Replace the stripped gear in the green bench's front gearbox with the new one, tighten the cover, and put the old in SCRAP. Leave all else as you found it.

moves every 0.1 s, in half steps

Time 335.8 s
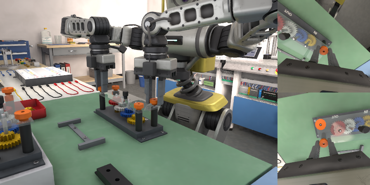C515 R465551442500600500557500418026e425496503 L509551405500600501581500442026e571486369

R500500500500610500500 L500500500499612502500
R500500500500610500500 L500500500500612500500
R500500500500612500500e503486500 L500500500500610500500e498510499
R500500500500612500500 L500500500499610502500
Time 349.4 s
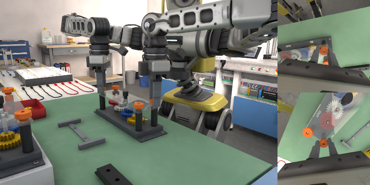C515 R465552443500600500484500401026e426494503 L509552405500600500513500401026e571490368

R500500500500604500500 L500500500500602500500
R500500500500604500500e503486500 L500500500500602500500
R500500500500602500500 L500500500500602500500
R500500500500602500500 L500500500499602502500
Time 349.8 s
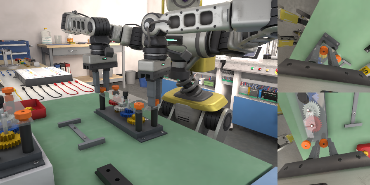C515 R465552443500600500420500440026e426492503 L509552405500600500441500420026e571492368

R500500500500604500500e503486500 L498500499499602502500e503506500
R500500500500604500500 L500500500500602500500
R500500500500604500500 L500500500499602502500
R500500500500604500500 L500500500499602502500
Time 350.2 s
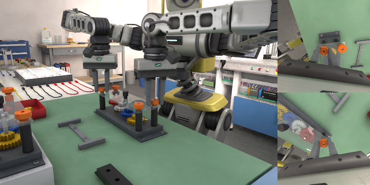C515 R465552443500600500401500514026e427489503 L509552405500600501401500483026e571494367

R500500500500604500500e504484501 L500500500499602502500e498506499
R500500500500602500500 L500500500499602502500
R500500500500602500500 L500500500499604502500
R500500500500604500500 L500500500499604502500
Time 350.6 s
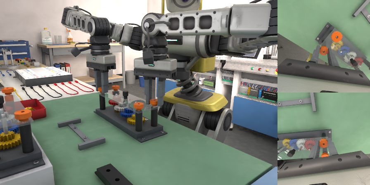C515 R465552443500600500439500579026e428486503 L509552405500600500417500556026e571496367

R500500500500604500500e506484500 L500500500499602502500e500504500
R500500500500604500500 L500500500500602500500
R500500500500604500500 L500500500500602500500
R500500500500602500500 L500500500500602500500
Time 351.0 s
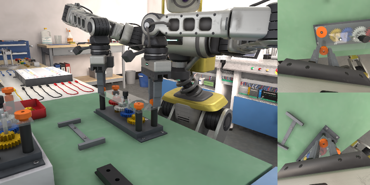C515 R465552442500600500512500599026e429483503 L509552405500600500479500598026e570498367

R500500500500602500500e507480501 L500500500500602500500e500504500
R500500500500596500514 L500500500500594500515
R500500500500562500509 L500500500500560500509
hold
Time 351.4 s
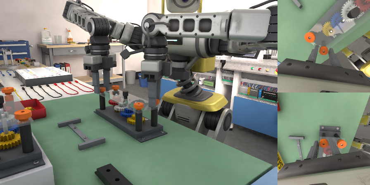C515 R465552442500600500563500578035e430480503 L509552405500600501534499594035e570499367

hold
R500500500500492500500 L500500500500492500500
R500500500500454500500 L500500500500456500500
R500500500500414500500 L500500500500416500500
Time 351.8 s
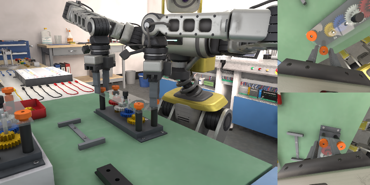C515 R465552442500600500551500586035e430481503 L509552405500600501521499598035e570499367

R500500500500396500500 L500500500500396500500e502488501
R500500500500394500500 L500500500500392500500
R500500500500392500500e495510503 L500500500500392500500
R498500499500392500500 L500500500500394500500
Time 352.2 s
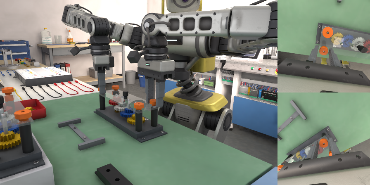C515 R465552442500600500465500594035e428484503 L509552405500600500437500578035e571497367

R500500500500392500500 L500500500500394500500e502488501
R500502500500392500500 L500500500500392500500
R500500500500392500500 L500500500500392500500
R500500500500392500500 L500500500502392501500e503488503
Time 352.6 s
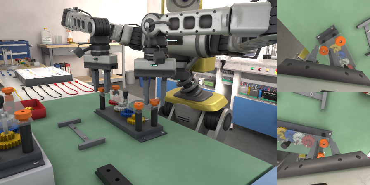C515 R465552442500600500408500540035e427488503 L509552405500600500400500509035e571495367

R500500500498394499500 L500500500502394501500
R500500500500394500500e498508499 L500498500500394500500
R500500500500392500500 L499500502500392500500
R500500500500392500500 L500500500500392500500
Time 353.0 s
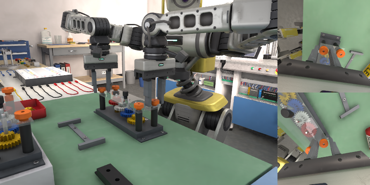C515 R465552442500600500408500461035e427490503 L509552405499600500425500434035e571493367

R500500500500392500500 L500500500501394498500e500486503
R500500500500392500500 L500500500503394500500
R500500500500392500500e500508497 L500500500500392500500
R500500500500392500500 L500500500500392500500
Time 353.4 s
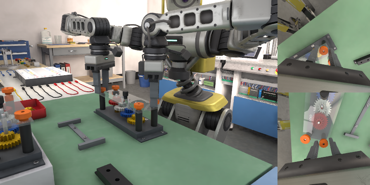C515 R465552442500600500464500407035e426493503 L509552405500600500495500400035e571491368

R500500500500392500500 L500500500500392500500e500486503
R500502500500392500500 L500500500500392500500
R500500500500392500500 L500500500502394501500
R500500500500392500500e500506500 L500500500502394501500e502486504
